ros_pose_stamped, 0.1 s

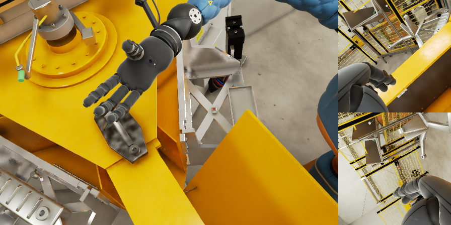R 704 -167 1841, 48 59 66, 74 13 -66, 96, tips 17 -13 122, 29 106 123, 6 107 125, -18 107 121. L 420 198 1752, 0 0 -100, -100 0 0, 96, tips 17 13 122, 29 -106 124, 6 -107 125, -18 -107 121. Camera 692 152 2198, -10 -51 -85, -90 41 -14
right_pose: {position: {x: 0.7041, y: -0.1668, z: 1.8411}, orientation: {x: -0.414, y: 0.034, z: -0.516, w: 0.749}}
right_gripper: {position: 0.0960}
right_thumb: {thumb_x: 0.0169, thumb_y: -0.0126, thumb_z: 0.1220}
right_index: {index_x: 0.0291, index_y: 0.1060, index_z: 0.1235}
right_middle: {middle_x: 0.0056, middle_y: 0.1069, middle_z: 0.1246}
right_ring: {ring_x: -0.0180, ring_y: 0.1068, ring_z: 0.1211}
left_pose: {position: {x: 0.4198, y: 0.1976, z: 1.7521}, orientation: {x: 0.707, y: -0.707, z: 0.000, w: 0.001}}
left_gripper: {position: 0.0960}
left_thumb: {thumb_x: 0.0168, thumb_y: 0.0126, thumb_z: 0.1220}
left_index: {index_x: 0.0291, index_y: -0.1059, index_z: 0.1235}
left_middle: {middle_x: 0.0056, middle_y: -0.1069, middle_z: 0.1246}
left_ring: {ring_x: -0.0180, ring_y: -0.1070, ring_z: 0.1210}

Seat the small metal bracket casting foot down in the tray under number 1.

right_pose: {position: {x: 0.7367, y: -0.2250, z: 1.8439}, orientation: {x: -0.262, y: 0.216, z: -0.512, w: 0.789}}
right_thumb: {thumb_x: 0.0168, thumb_y: -0.0126, thumb_z: 0.1220}
left_pose: {position: {x: 0.4196, y: 0.1973, z: 1.7520}, orientation: {x: 0.707, y: -0.707, z: 0.000, w: 0.001}}
